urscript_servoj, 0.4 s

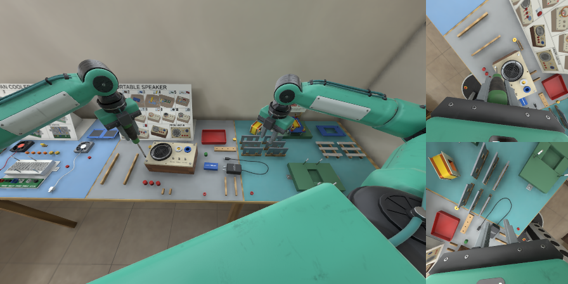R joints 76 79 -73 128 90 -94 -61, 424 -373 188, 0 0 -100, -94 -34 0, 30. L joints 89 34 -79 103 89 -101 95, 572 126 240, 3 2 -100, 44 -90 -1, 29. Torso joints 628. Base. Head -20 49. Camera 128 -28 614, 62 -23 -75, -34 -94 0
servoj([1.3339, 1.3764, -1.2729, 2.2410, 1.5784, -1.6493, -1.0587]) # right
rq_move(186) # right
servoj([1.5514, 0.5869, -1.3770, 1.7917, 1.5601, -1.7622, 1.6594]) # left
rq_move(188) # left
set_torso([0.628])
set_base([0.000, 0.000, 0.0000])
set_head([-0.3506, 0.8493])

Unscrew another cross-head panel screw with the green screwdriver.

servoj([1.3349, 1.3761, -1.2721, 2.2410, 1.5796, -1.6507, -1.0584]) # right
servoj([1.5437, 0.5473, -1.3638, 1.7101, 1.5461, -1.7459, 0.6902]) # left
rq_move(255) # left
set_base([0.000, 0.000, -0.0001])
set_head([-0.3522, 0.8493])
